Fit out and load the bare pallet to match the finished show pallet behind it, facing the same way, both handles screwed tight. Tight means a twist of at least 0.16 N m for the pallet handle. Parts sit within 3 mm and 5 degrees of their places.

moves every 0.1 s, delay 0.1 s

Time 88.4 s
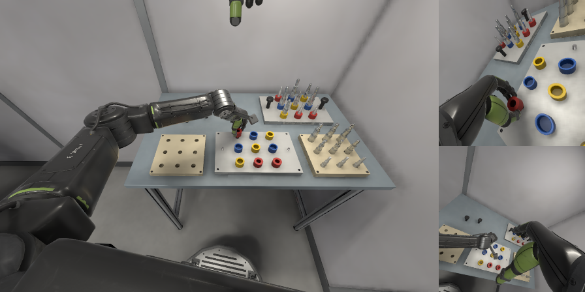C551 R511519330500600499519501598096t515488623i521606624m504606625r487607622l472604602e571495272 L522626369500600501443501418027t515476624i524433625m506434625r490458556l478458551e437574320

L500503499
L500504499
L500504499
L500504499
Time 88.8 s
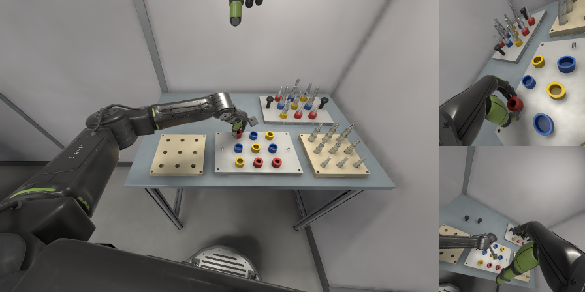C551 R511519330500600499519501598096t515488623i521606624m504606625r487607622l472604602e571495272 L522628370500600501443501418027t515476624i524433625m506434625r490458556l478458551e437575320

L500504499
L500504499
L500503499
hold
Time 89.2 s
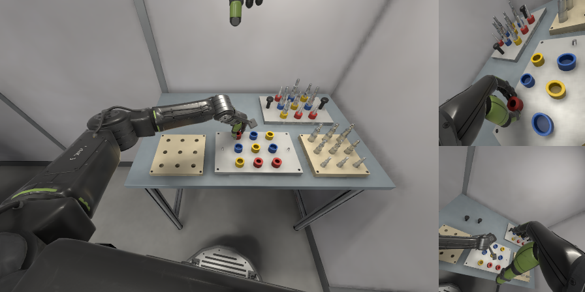C551 R511519330500600499519501598096t515488623i521606624m504606625r487607622l472604602e571495272 L522630370500600501443501418027t515476624i524433625m506434625r490458556l478458551e438577319

hold
Lt500486497r500499500
Ri501500500r500492501l500499501
Ri502500500m501500500r500462496l502480507
Rm502500500r502437471l505448498
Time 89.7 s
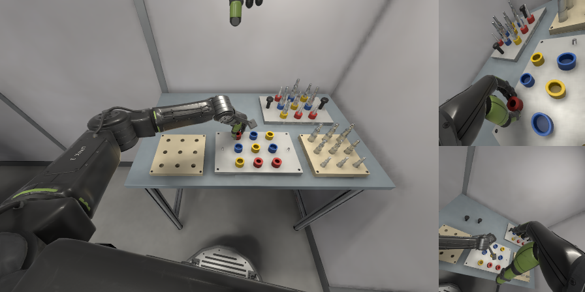C551 R511519330500600499519501598096t515488623i522605624m504606625r487594623l472600605e571495273 L522631370500600501443501418027t515476624i524433625m506434625r490457556l478458551e438577319

Ri502500500m502500500r502446450l507437471
Rr502472451l505458452
Rr501495472
Rl501500484
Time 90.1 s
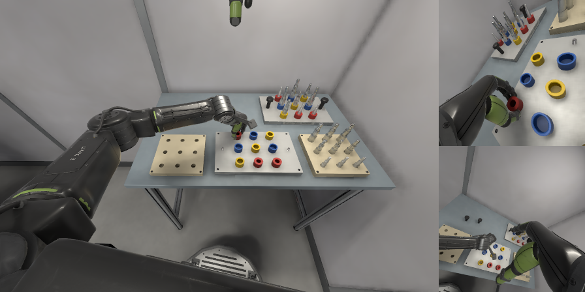C551 R511519330500600499519501598096t515488623i524605624m506606625r490540569l478538565e571495273 L522631370500600501443501418027t515476624i524433625m506434625r490457556l478458551e438577319

Rr500501497l501500498
Rr500500498l500500498
R499501498499500502500l500500498
R497503498497501505500
R495506498495501509500l500500499
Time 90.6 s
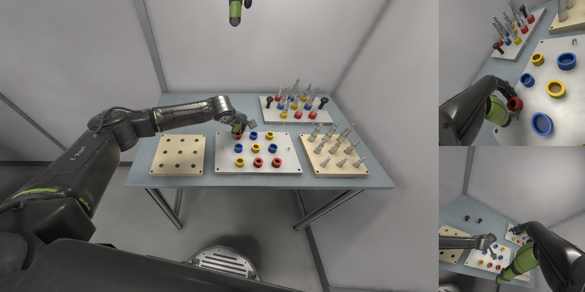C551 R510520330498600498519503598096t515488623i524605624m506606625r490540566l479539561e572496273 L522631370500600501443501418027t515476624i524433625m506433625r490457556l478458551e438577320

R493508498493501512500
R492509497491502515500
R490509496489504519500
R487509494486505523500e514515511
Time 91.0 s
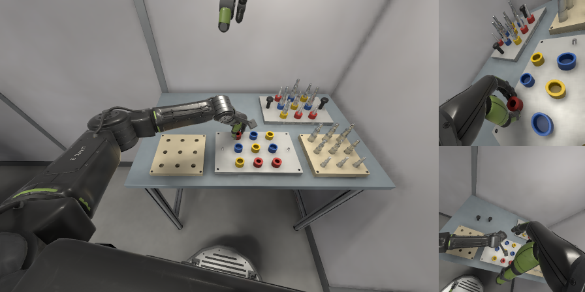C551 R505524328474595485520521596096t515488623i524605624m506606625r490540566l478539560e576501277 L522631370500600501443501418027t515476624i524433625m506433625r490457556l478458551e438577320

R486507493483506525500e515518511
R487504493479508528500e517522513
R488501494475510530500
R490495494472512531500
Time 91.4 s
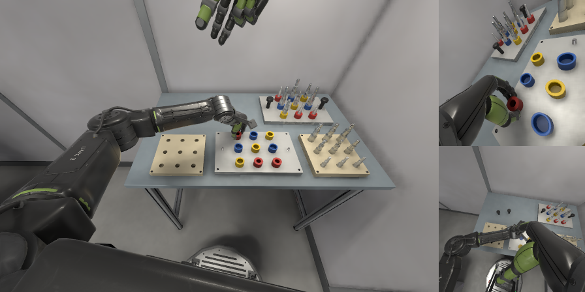C551 R498525325436568465515556581096t515488623i524605624m506606625r490540566l478539560e583510282 L522631370500600501443501418027t514476624i524433625m506433625r490457556l478458551e438577319

R494490496468513533500
R499484499464514534500
R506480504459515534500
R514477510454515534500
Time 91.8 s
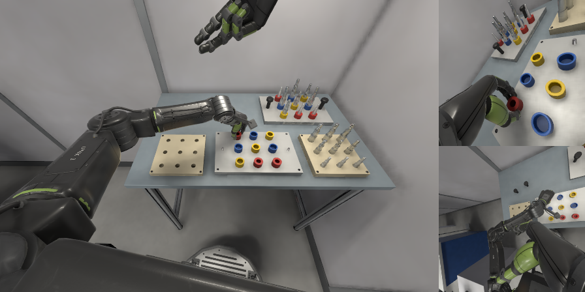C551 R495518324410516460495589546096t515488623i524605624m506606625r490540566l478539560e593525287 L522631370500600501443501418027t514476624i524433625m506434625r490457556l478458551e437577319

R524475517450514534500
R536476525446512534500
R547480532443510535500
R558487539440507535500
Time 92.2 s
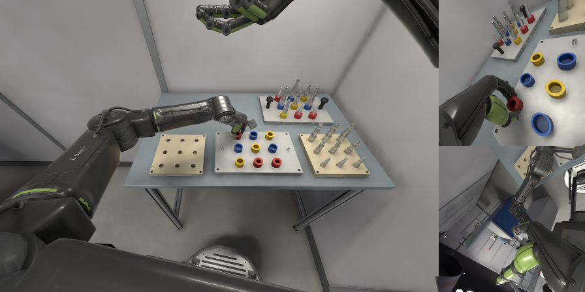C551 R511504337418443503445578471096t515488623i524605624m506606625r490540566l478539560e603544287 L522631370500600501443501418027t514476624i524433625m506434625r490457556l478458551e437577319

R568497543438504536500
R577508545438501538500
R584520544438497540500
R588532542440494542500
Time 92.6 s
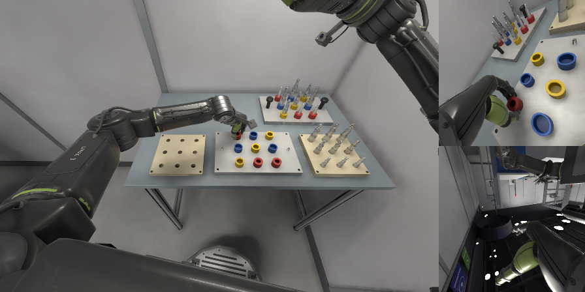C551 R540505356449436558423503436096t515488623i524605624m506606625r490540566l478539560e613563279 L522631370500600501443501418027t514476624i524434625m506433625r490457556l478458551e437577319

R588543538442493544500
R586553534445493546500
R576559528448496545500
R560564525451499539500
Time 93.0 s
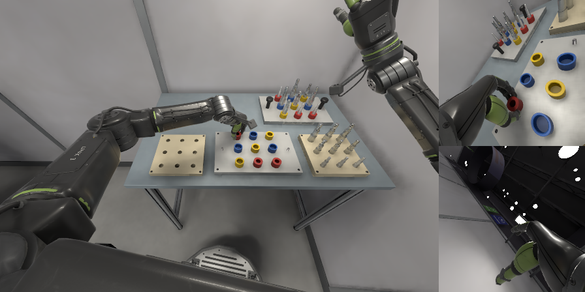C551 R582531375471486595466409476096t515488623i524605624m506606625r490540566l478539560e620577265 L522631370500600501443501418027t514476624i524434625m506433625r490457556l478458551e437577319

R537562520456501529500e509508481
R515558515461502517500e507500488
R497553508464502506500e504498494
R489549502467501499500e503496497
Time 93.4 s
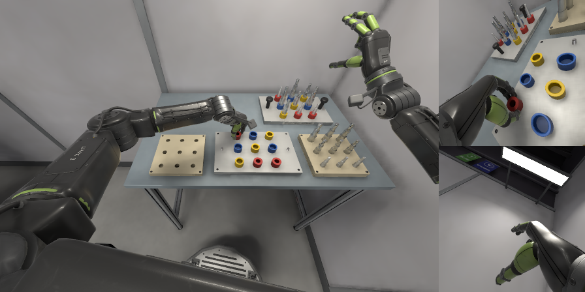C551 R591559382471535589495407535096t515488623i524605624m506606625r490540566l478539560e623579259 L522631370500600501443501418027t514476624i524434625m506433625r490457556l478458551e437577319

R487545495470499495500e503493499
R490542490472498492500e503492499
R494537485474497490500e503492499
R500533481476497489500e503492499
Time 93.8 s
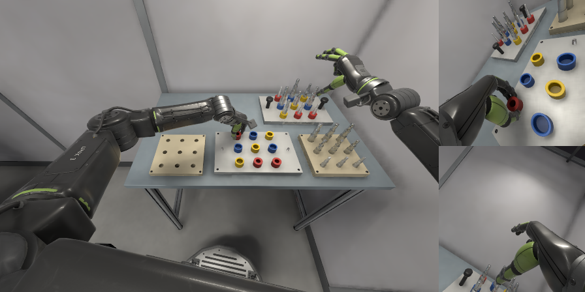C551 R588577378473568569488427567096t515488623i524605624m506606625r490540566l478539560e625576258 L522631370500600501443501418027t514476624i524434625m506433625r490457556l478458551e437577319

R507528478478498489500e503494498
R515522477480499490500e503495497
R520517477481499491500e502496498
R525512476482500492500e502497497
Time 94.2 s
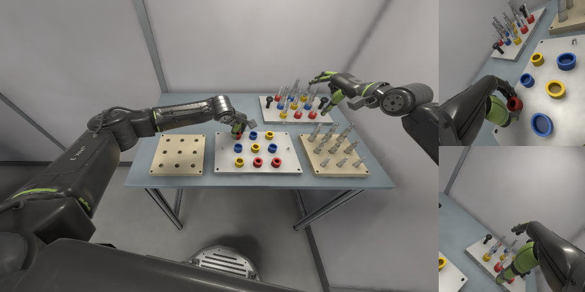C551 R594591367485591539475458587096t515488623i524605624m506606625r490540566l478539560e627574256 L522631370500600501443501418027t514476624i524434625m506433625r490457556l478458551e437577319

R527509476484501493500e503497495
R528506476486501494500e503498495
R527503477488501495500e502499496
R527502478489501496500e502498496 Lt502486496m501507497
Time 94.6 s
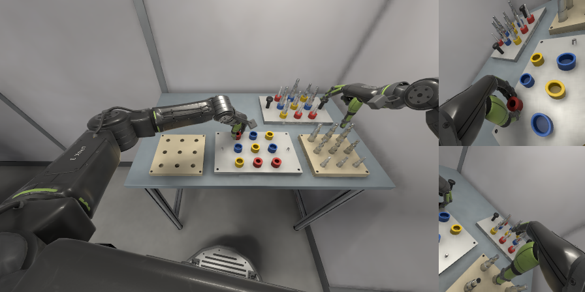C551 R605594357493597521474478594096t515488623i524605624m506606625r490540566l478539560e628573253 L522630370500600501443501418027t514476624i524434625m506433625r490457556l478458551e437576320

R524500479490501496500e502498497
R521499480491501497500e502498497
R517498482492501498500e501499498
R514498485494501498500e501498499
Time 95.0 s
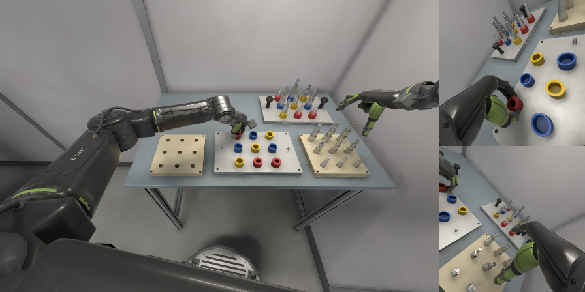C551 R616595348498600507475492596096t515488623i524605624m506606625r490540566l478539560e629572251 L522631370500600501443501418027t514476624i524434625m507433625r490457556l478458551e437576319

R510499488495501498500
R507498491496501499500
R504498494e499502502
R502499497499500500500
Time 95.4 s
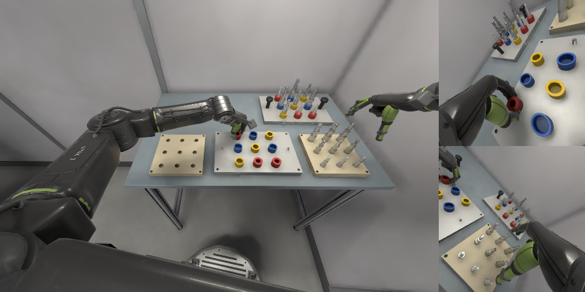C551 R620595343500600500476500597096t515488623i524605624m506606625r490540566l478539560e630572250 L522631370500600501443501418027t514476624i524434625m507433625r490457556l478458551e437577319

R499499498
hold
Lt503486497m499507498
hold
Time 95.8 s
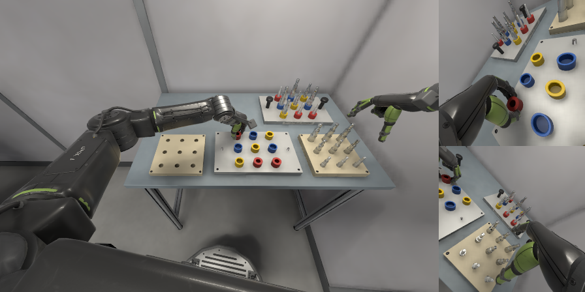C551 R621595343500600500476500597096t515488623i524605624m506606625r490540566l478539560e630572250 L522631370500600501443501418027t514476624i524434625m507433625r490457556l478458551e437576319

hold
hold
R498498499
R498497499
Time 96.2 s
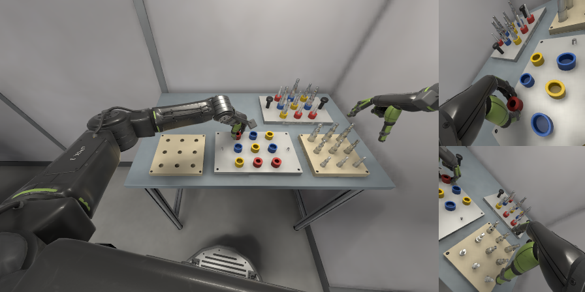C551 R621595343500600500476500597096t515488623i524605624m506606625r490540566l478539560e630572250 L522631370500600501443501418027t515476624i524434625m506434625r490457556l478458551e437577319

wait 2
R498499499
Lt501488498i499505499m500506498
L500499499t500496499i500502499m500502499
L500498499t500501500i500499500m500499500
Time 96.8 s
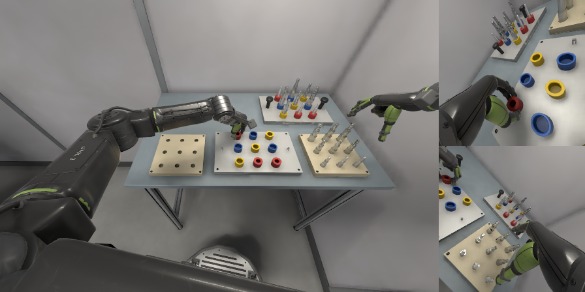C551 R620594343500600500476500597096t515488623i524605624m506606625r490540566l478539560e630572250 L522630370500600501443501418028t515476624i524434625m506434625r490457556l478458551e437577319

L499496499t500503500i500497500m500497500
L499493499t500504500i500495500m500495500
L496485502t501513500i500486500m500484500r500500503l500501501
L492477506500499500500t500510500m500487500r500500504l501502505e497485503
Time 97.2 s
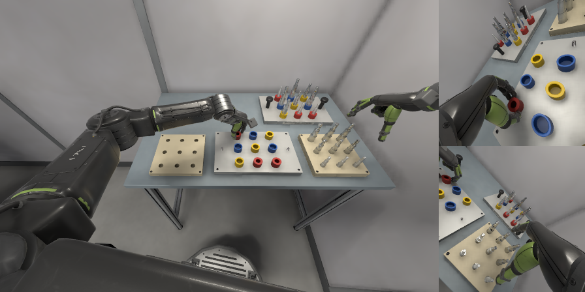C551 R620594343500600500476500597096t515488623i524605624m506606625r490540566l478539560e630572250 L521627370500600501443501418040t515482624i524427625m506427625r490457557l478458551e436575320

L484475515500497500500t500506500r501504505l500502504
L477478523500496499500m500498500r500502506l501502506
R499499499 L470486530500494499500r500500503
L466492535500493500500r500499503l501500504
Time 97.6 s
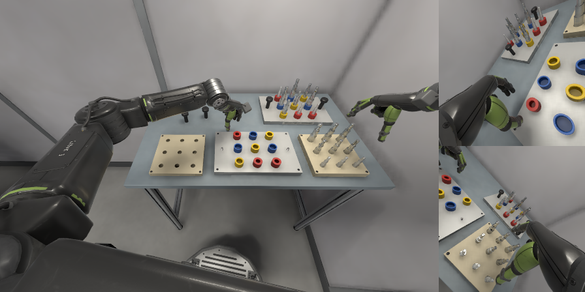C551 R620595343500600500476500597096t515488623i524605624m506606625r490540566l478539560e630572250 L511619382500600501450501413055t515488624i524419625m506418625r490459563l479461558e433570320

L464497536500492500500r500500502l500500502
L464498536501491500500
L465499536501491500500
L466499535501492500500r500501501
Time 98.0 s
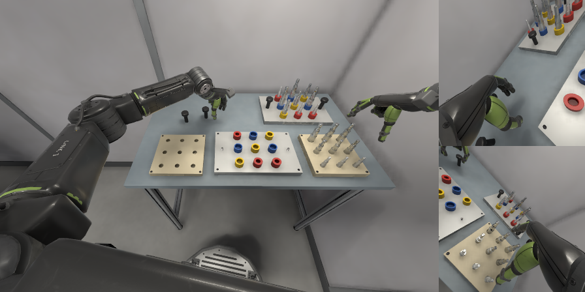C551 R620595343500600500476500597096t515488623i524605624m506606625r490540566l478539560e630572249 L498618396500600501460501408055t515488624i524418625m506418625r490459565l478461559e432569320

L469499532500494500500
L472501527500495500500r500500501
L481504518501497500500
L489507509
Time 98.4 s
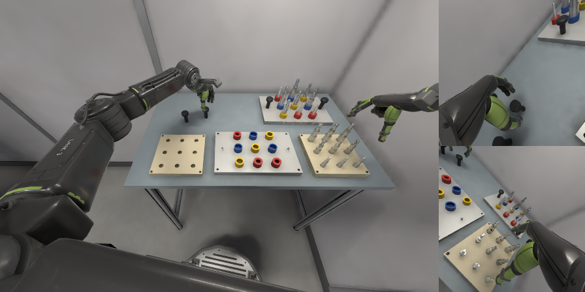C551 R621595343500600500476500597096t515488623i524605624m506606625r490540566l478539560e630572249 L486619408500600501467501406055t515488624i524418625m506418625r490460566l478461559e435569321

L495505503
L498502500
hold
hold
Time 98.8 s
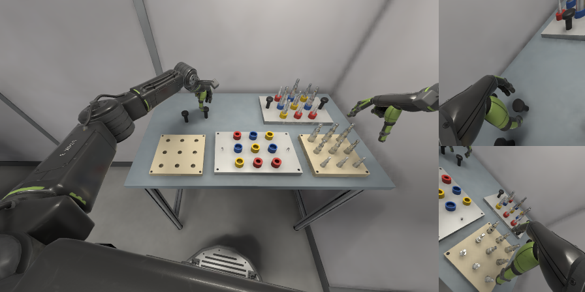C551 R621595342500600500476500597096t515488623i524605624m506606625r490540566l478539560e630572249 L485621409500600501467501406055t515488624i524418625m506418625r490460566l478461559e436570321

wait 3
L497499498
hold
hold
L499499499
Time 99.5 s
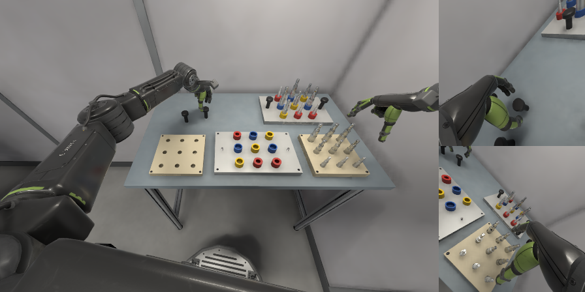C551 R621594343500600500476500597096t515488623i524605624m506606625r490540566l478539560e630572249 L485621409500600501467501406055t515488624i524418625m506418625r490460566l478461559e435570321

hold
Lt500496500i500504500m500503500
L499502499t500495500i500505500m500505500
L499506499500499500500t500495500i500505500e504499501
L499509499t500496500i500505500m500505500
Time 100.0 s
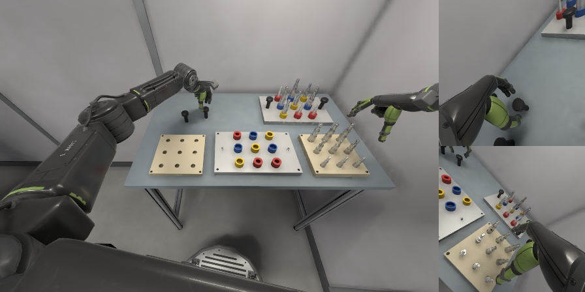C551 R621594343500600500476500597096t515488623i524605624m506606625r490540566l478539560e630572249 L485623409500600501467501406047t515484624i524423625m506422625r490460566l478461559e436570321

L499509499t500496500i500504500m500505500
L499508498i500504500m500505500
L499505498t500496500i500504500m500505500
L499502499t500496500i500504500m500505500
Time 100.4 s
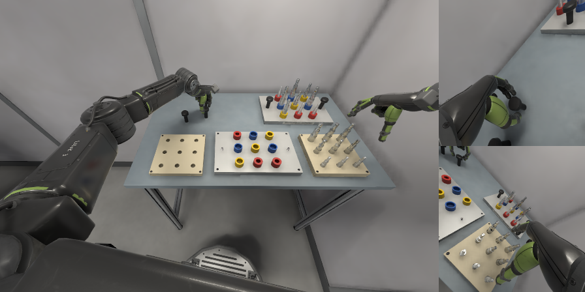C551 R620594343500600500476500597096t515488623i524605624m506606625r490540566l478539560e630572249 L485626409500600501468501405037t515480624i524428625m506428625r490460566l478461559e436571320

L499500499t500496500i500504500m500505500
Lt500496500i500504500m500505500
Lt500496500i500504500m500505500
Lt500501500i500504500m500499500
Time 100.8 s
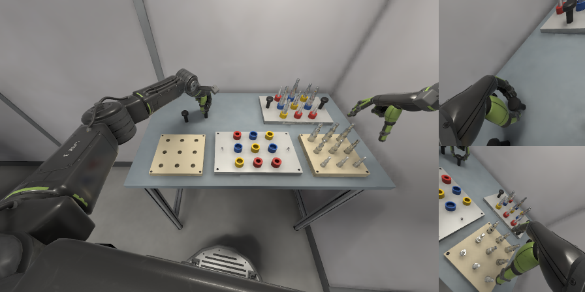C551 R620594343500600500476500597096t515488623i524605624m506606625r490540566l478539560e630572249 L485627409500600501468501405029t515477624i524432625m506433626r490460566l478461559e437571320

Lt500499500i499500500m500501500
L499496499t500492499i499501500m500503499r500500499l501500499
L499493498t501487497i499503499m500506498r500500497l501500497
L504483495500501500500t501489498m500505498
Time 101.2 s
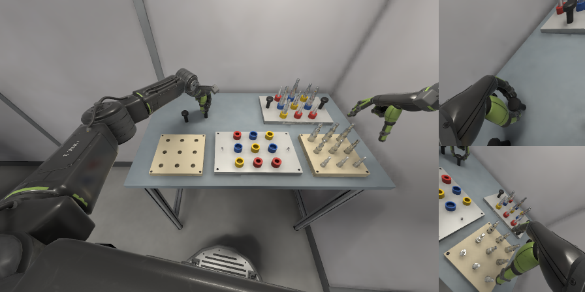C551 R620594342500600500476500597096t515488623i524605624m506606625r490540566l478539560e630572249 L485625409500600501468501405028t515475624i523432625m506433625r490460564l479461558e436571320

L510473491t501490498i500506499m500507498r500500497
L521468485500501500500t500490498r500500497l501499498
L531469478500502500500t500489498l501499498
L539478473500503500500t500487497i499506498r500500497l501499498
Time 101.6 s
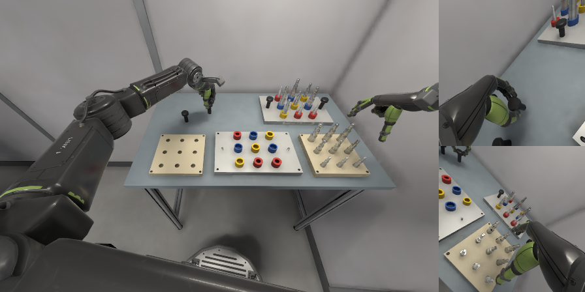C551 R621594342500600500476500597096t515488623i524605624m506606625r490540566l478539560e630572249 L494614403500600501466501406027t515476624i524433625m506433626r490460562l479460555e435566321

L542487470500504500500t501486496m500508497r500500497l500500498
L544495469500505500500t501485496i499506498l500500498e516497503
L543498470500506500500r500499497l500500498e519498503
L543499470499506500500l500499498e521499502
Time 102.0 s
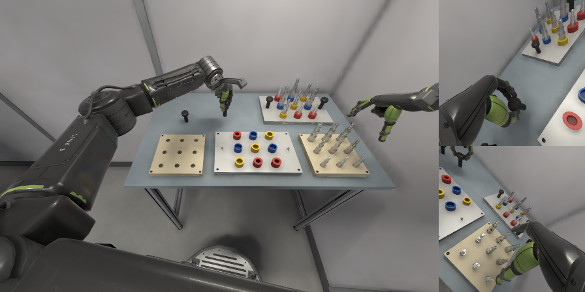C551 R620595343500600500476500597096t515488623i524605624m506606625r490540566l478539560e630572249 L513611390500600502459501409027t515475624i524433625m507433625r490460559l479460553e441565322

L543500470499506499500e524502502
L543498470500507499500e524501501
L543499470500507500500r499499499l500499499e527500500
L543499470500507500500e529501499
